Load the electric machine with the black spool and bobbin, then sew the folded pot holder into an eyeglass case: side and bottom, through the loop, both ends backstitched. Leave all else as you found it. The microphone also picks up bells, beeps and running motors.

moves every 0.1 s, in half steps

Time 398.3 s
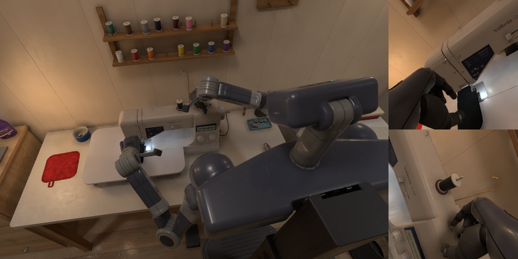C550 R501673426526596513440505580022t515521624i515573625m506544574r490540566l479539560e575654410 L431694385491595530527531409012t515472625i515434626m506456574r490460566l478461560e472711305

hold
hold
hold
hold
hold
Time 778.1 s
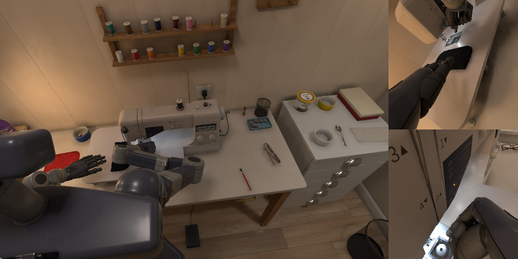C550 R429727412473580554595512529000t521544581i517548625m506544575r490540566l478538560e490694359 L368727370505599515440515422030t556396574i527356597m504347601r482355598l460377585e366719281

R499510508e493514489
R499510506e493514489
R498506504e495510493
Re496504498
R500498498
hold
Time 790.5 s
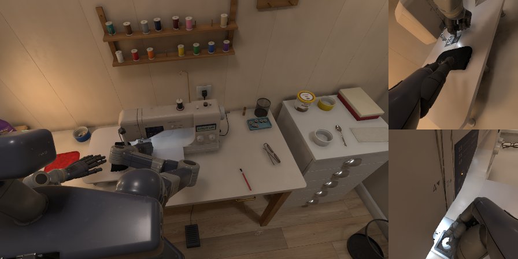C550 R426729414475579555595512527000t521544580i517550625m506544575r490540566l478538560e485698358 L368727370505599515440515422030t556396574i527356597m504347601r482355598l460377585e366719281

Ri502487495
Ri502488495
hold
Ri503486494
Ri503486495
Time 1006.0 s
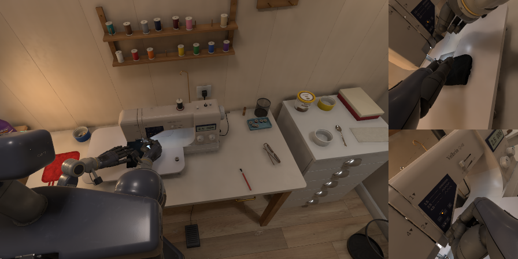C550 R434713413453525585588500548000t521544580i518546624m506543574r490540566l478538560e454717283 L397732386507598517434518427028t556396574i527357597m504350606r482355598l460377585e352722296

Ri499504501
Ri499505501
hold
hold
R500500500
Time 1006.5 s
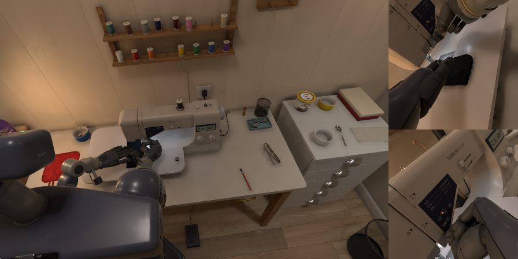C550 R434713413453525585588500548000t521544580i518546624m506543574r490540566l478538560e454717283 L397732386507598517434518427028t556396574i527357597m504350606r482355598l460377585e352722296

Ri499506502
hold
Ri499506502
Ri499506502
Ri499506502
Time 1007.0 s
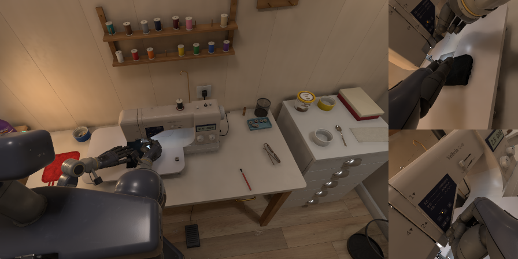C550 R434713412453525585588500548000t521544580i517547624m506543574r490540566l478538560e454717283 L397732386507598517434518427028t556396574i527357597m504350606r482355598l460377585e352722296

hold
Ri499506502
hold
hold
R500498496i499506502
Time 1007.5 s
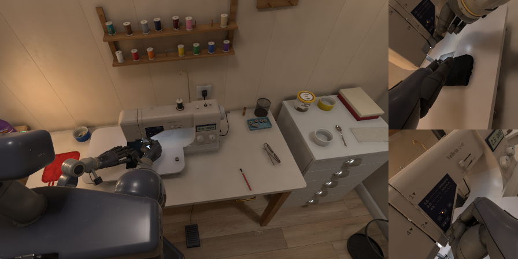C550 R434713412453525585588500548000t521544580i517548625m506543574r490540566l478538560e454717283 L397732386507598517434518427028t556396574i527357597m504350606r482355598l460377585e352722296

R501500490
R501500488
R500500486i500501500
Ri501496499
Ri501496499
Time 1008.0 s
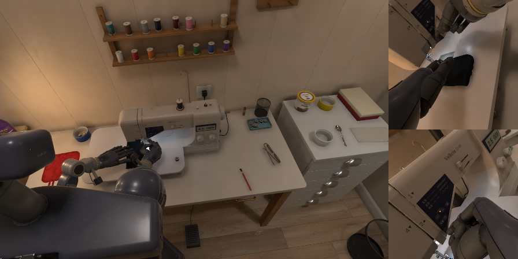C550 R434713410453525585588500548000t521544580i517552626m506543574r490540566l478538560e453715280 L397732386507598517434518427028t556396574i527357597m504350606r482355598l460377585e352722296

Ri500496499
R500500498
hold
hold
R502498502
R502498504
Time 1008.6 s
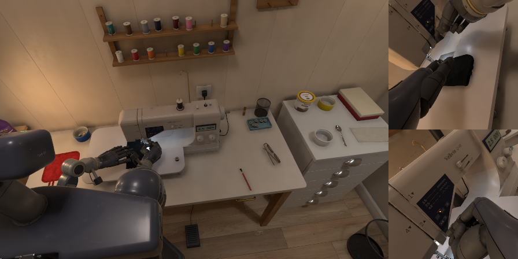C550 R434713411453525585588500548000t521544580i517548625m506543574r490540566l478538560e453715280 L397732386507598517434518427028t556396574i527357597m504350606r482355598l460377585e352722296

R501498506
R500498504
R500498502
R500498502
hold
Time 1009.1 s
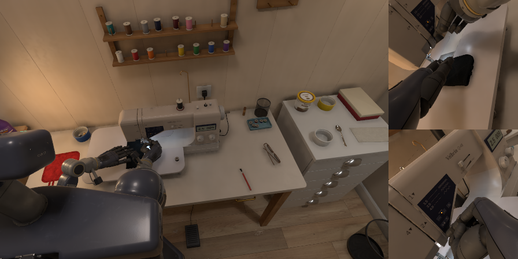C550 R434713412453525585588500548000t521544580i517548625m506543574r490540566l478538560e454716282 L397732386507598517434518427028t556396574i527357597m504350606r482355598l460377585e352722296

R500498500
R500498500
R500498502
hold
R498498502
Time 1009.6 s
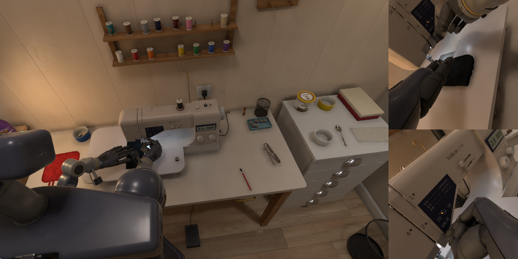C550 R434713412453525585588500548000t521544580i517547624m506543574r490540566l478538560e454717282 L397732386507598517434518427028t556396574i527357597m504350606r482355598l460377585e352722296

R498498504i500501500
R500498498
hold
hold
hold
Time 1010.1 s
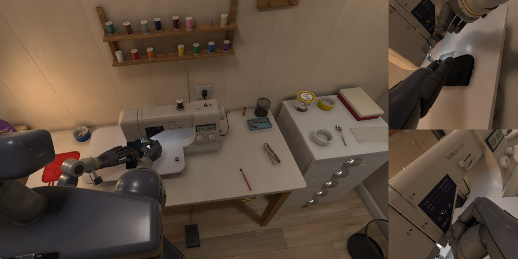C550 R434713412453525585588500548000t521544580i518546624m506543574r490540566l478538560e454717283 L397732386507598517434518427028t556396574i527357597m504350606r482355598l460377585e352722296

hold
Ri499503501
Ri499504501
R498500500
Ri499504501
